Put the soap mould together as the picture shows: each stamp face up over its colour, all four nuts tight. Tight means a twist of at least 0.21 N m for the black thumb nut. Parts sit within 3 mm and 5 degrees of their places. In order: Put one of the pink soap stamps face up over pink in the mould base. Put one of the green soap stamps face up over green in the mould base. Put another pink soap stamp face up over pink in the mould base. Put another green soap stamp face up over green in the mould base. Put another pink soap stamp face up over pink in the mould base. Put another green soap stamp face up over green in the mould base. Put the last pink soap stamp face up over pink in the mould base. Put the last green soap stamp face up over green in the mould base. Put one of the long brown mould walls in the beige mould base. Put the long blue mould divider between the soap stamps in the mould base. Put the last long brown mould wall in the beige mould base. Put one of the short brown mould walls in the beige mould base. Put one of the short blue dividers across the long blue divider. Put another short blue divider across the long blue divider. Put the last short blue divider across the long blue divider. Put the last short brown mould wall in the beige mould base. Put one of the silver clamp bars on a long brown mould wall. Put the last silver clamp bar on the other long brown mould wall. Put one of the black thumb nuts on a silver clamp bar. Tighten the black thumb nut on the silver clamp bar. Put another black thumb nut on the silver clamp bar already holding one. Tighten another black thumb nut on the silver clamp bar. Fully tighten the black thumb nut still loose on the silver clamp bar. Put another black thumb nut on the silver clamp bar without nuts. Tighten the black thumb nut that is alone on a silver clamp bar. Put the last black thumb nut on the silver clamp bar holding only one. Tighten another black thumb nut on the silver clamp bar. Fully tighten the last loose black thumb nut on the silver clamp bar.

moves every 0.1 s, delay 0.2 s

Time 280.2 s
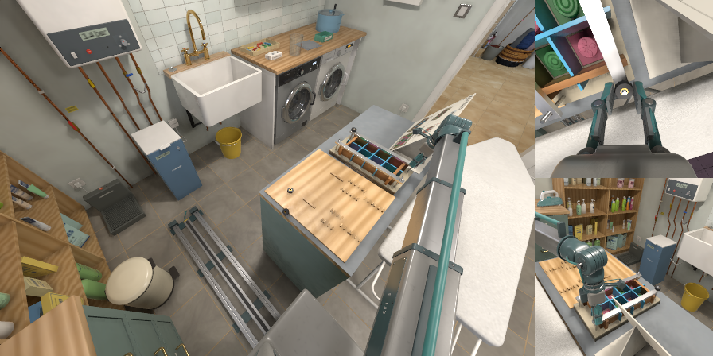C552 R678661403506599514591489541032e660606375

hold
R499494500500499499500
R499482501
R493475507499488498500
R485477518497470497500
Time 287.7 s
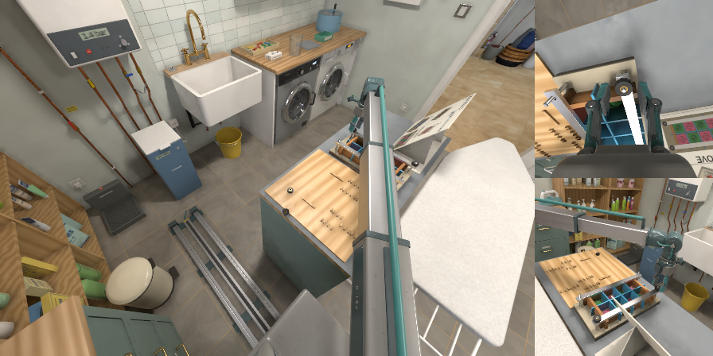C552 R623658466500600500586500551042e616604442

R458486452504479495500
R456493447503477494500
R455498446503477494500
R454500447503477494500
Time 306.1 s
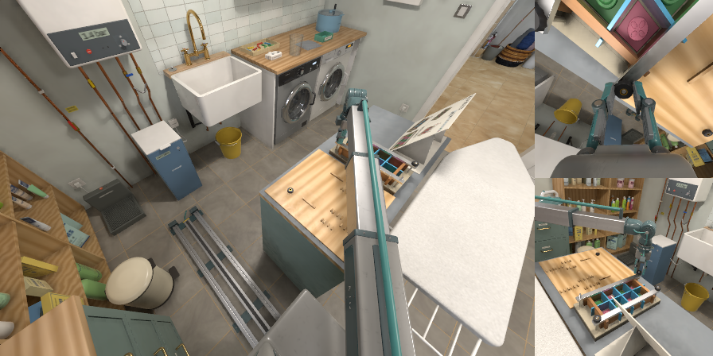C552 R598660444501600502481502402028e592605418

R500502499499572501500
R500502498499572501500
R500502498499572501500
R500502498499572501500
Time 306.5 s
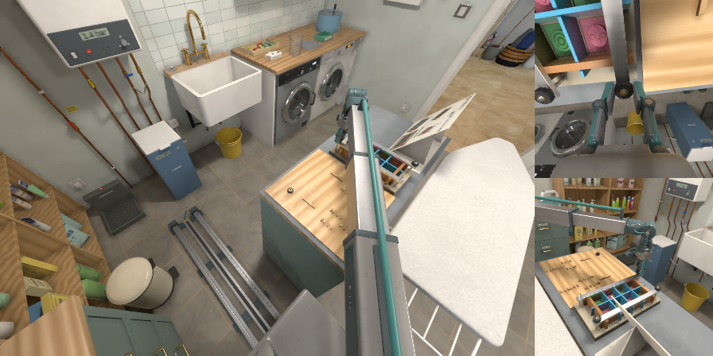C552 R598660444501600501414501450028e592605419

R500502498499572501500
R500502498499572501500
R500502498500572501500
R500502498500572501500
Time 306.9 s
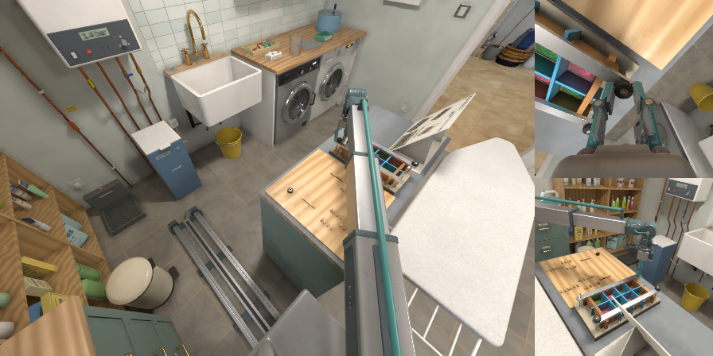C552 R598660444501600500405501532028e592605419

R500502498500572501500
R500502498500572501500
R500502498500572501500
R500502498500572501500
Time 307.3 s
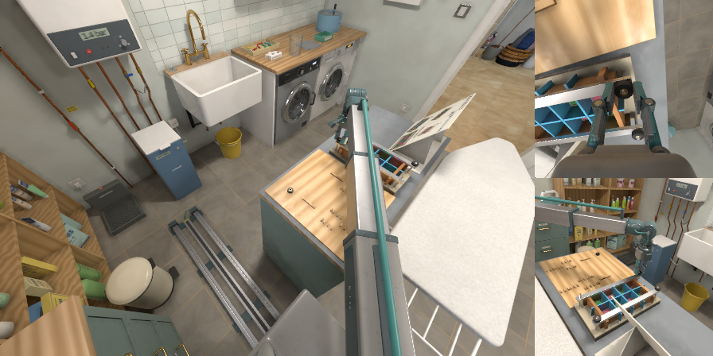C552 R598660444501600500461500592028e592605420

R500502499500572501500
R500502499500572501500
R500502499500572500500
R500502499500572500500
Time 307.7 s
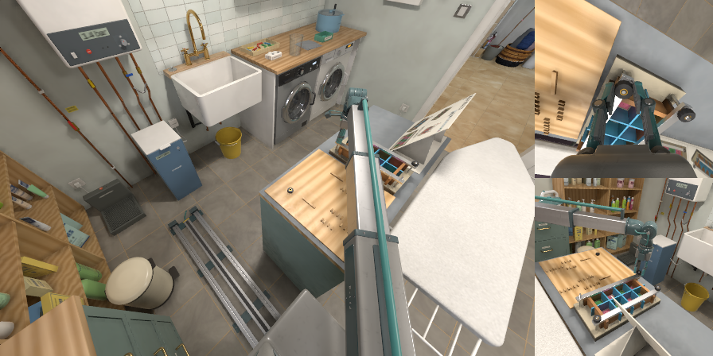C552 R598660444500600500543500590028e593605420

R500502499500572500500
R500502499500568500500
R500502499500549500500
R500502499500526500500
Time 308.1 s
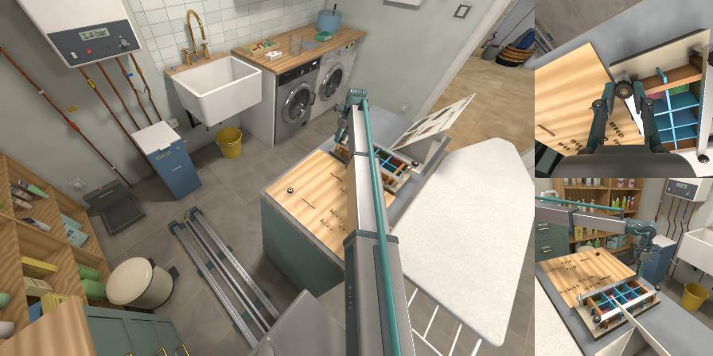C552 R598660444500600500596500527028e593605420

hold
hold
hold
R500502499500496500515
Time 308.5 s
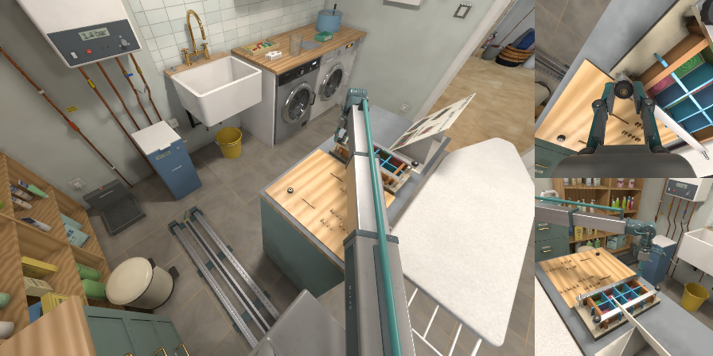C552 R598660444499600500600501496028e593605420

R500502499500488500513
R500502499500470500500
R500502499500452500500
R500502499500439500500
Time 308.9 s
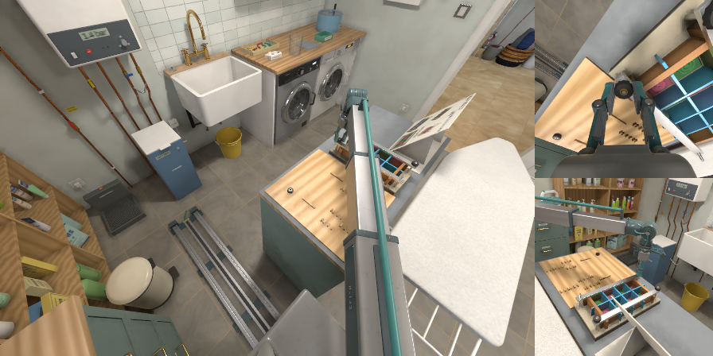C552 R598660444499600500600501500028e593605420

R500502499500435500500
R500501500501434500500
R500499500501434500500
R500499500501434500500
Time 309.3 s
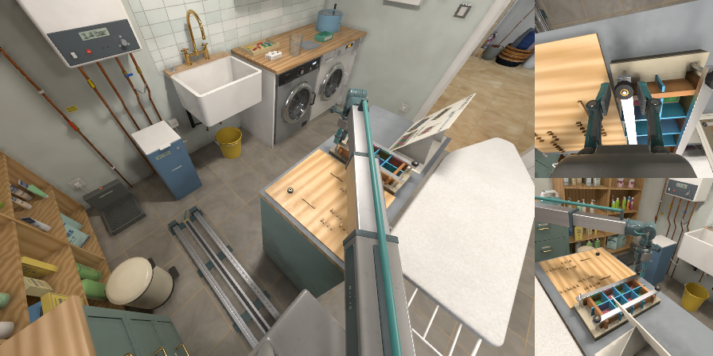C552 R598661444499600500575501566041e593605419

R500499500500434500500
R500500500500435500500
R500500500500435500500
R500500500500434500500
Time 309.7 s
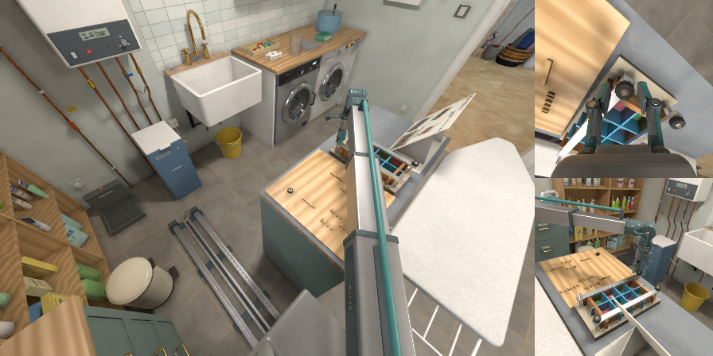C552 R598661444500600500506500600041e593605419

R500500500500434500500
R500500500500434500500
R500500500500435500500
R500500500500434500500
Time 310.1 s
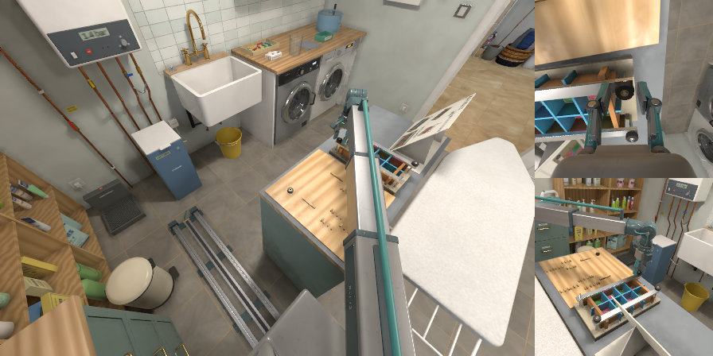C552 R598661444500600500442500581041e593605419

R500500500500434500500
R500500500501434500500
R500500500501435500500
R500500500500435500500
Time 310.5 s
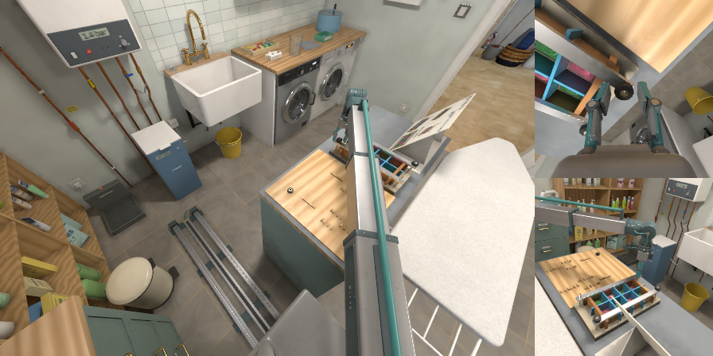C552 R598661444500600500400500507041e593605419

R500500500500434500500
R500500500500434500500
R500500500500434500500
R500500500500435500500
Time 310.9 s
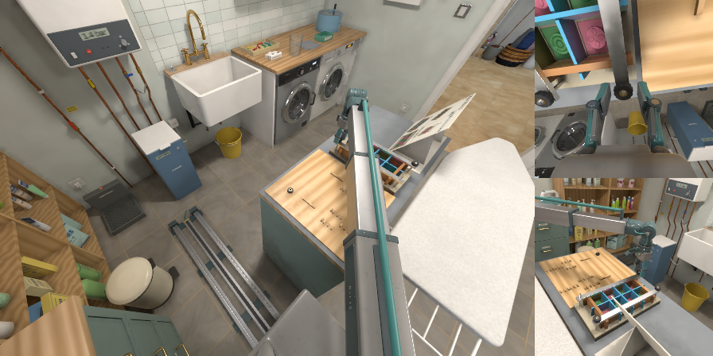C552 R598661444500600500424500435041e593605419

R500500500500434500500
R500500500500434500500
R500500500500434500500
R500500500501435500500
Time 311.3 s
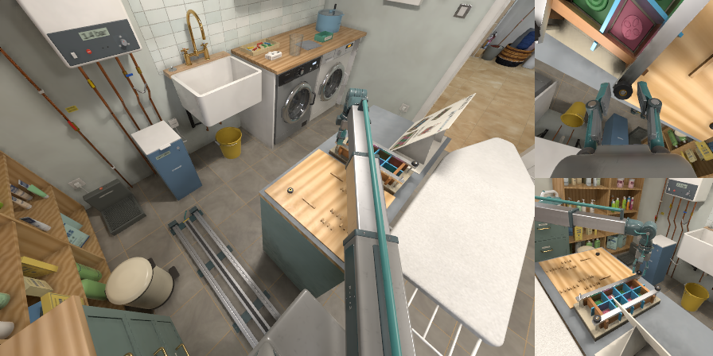C552 R598661444500600500492500400041e593605419

R500500500501435500500
R500500500500434500500
R500500500500438500500
R500500500500456500500
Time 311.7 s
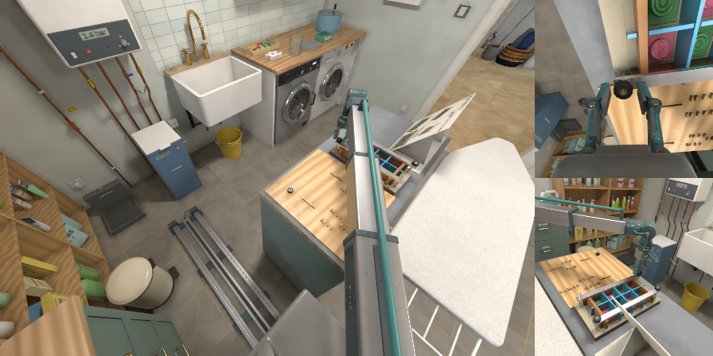C552 R598661444500600500557500418041e593605419

R500500500500477500500
hold
hold
hold
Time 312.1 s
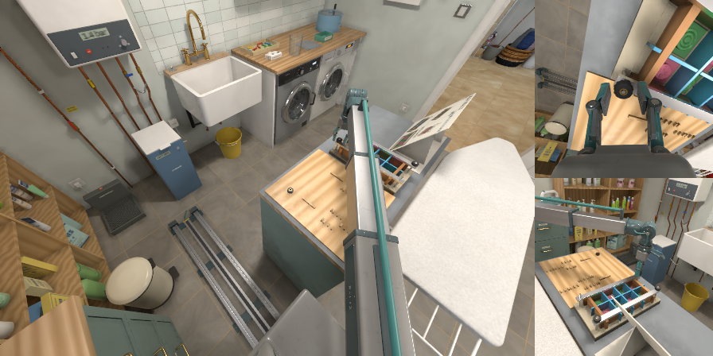C552 R598661444500600500593500463041e593605419

R500500500500505500460
R500500500500513500500
R500500500500530500500
R500500500500548500500
R501500500500560500500
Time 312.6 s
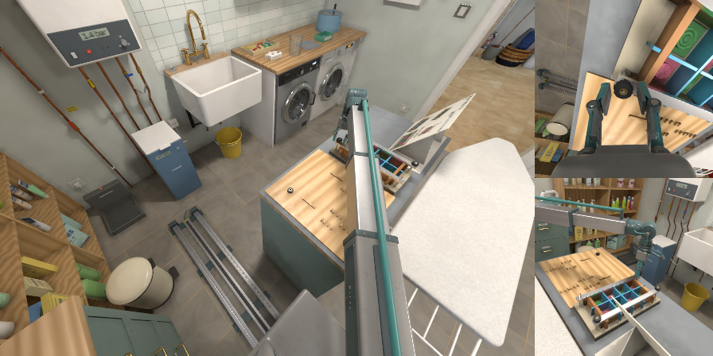C552 R598661444500600500591500458037e593605419

R501500500500565500500
R501500500500565500500
R501500500500566500500
R501500500500566500500
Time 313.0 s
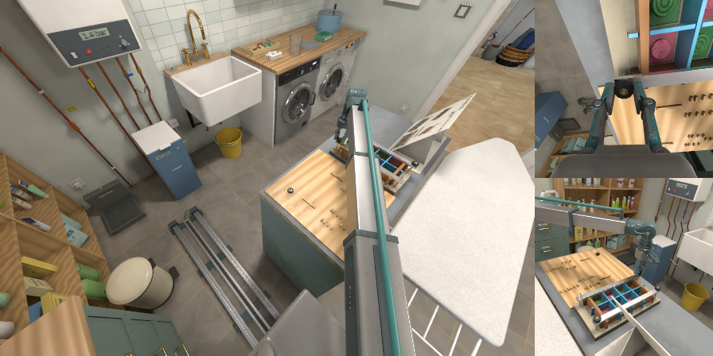C552 R598661444500600500550500413029e593605419

R501500499500566500500
R501500499499566500500
R501500499499566500500
R501500498499566500500
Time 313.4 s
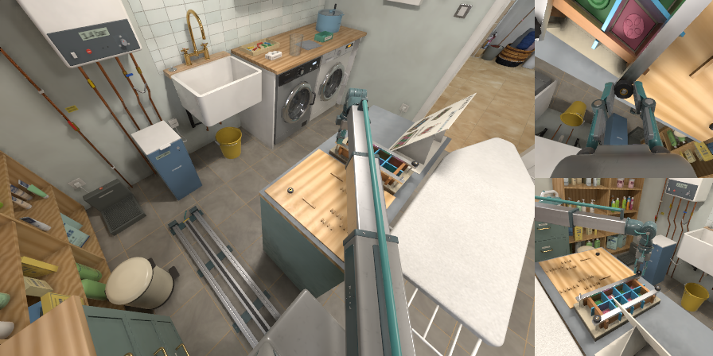C552 R598661444500600500474500403029e593605419

R501500498499566500500
R501500498499566500500
R501500498499566500500
R501500498499566500500
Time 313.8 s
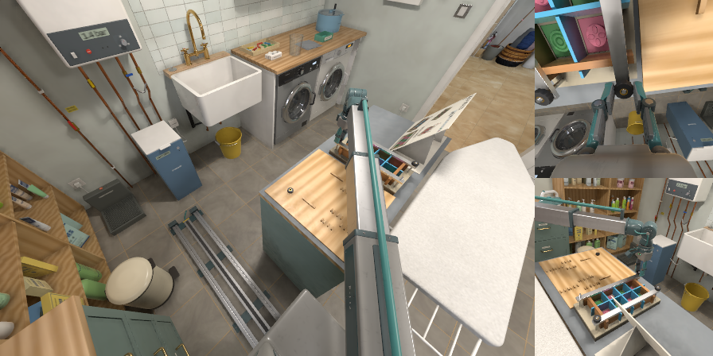C552 R598661444500600500413500450029e592605419

R500500498499565500500
R500500498500565501500
R500500498500566501500
R500500498500566501500
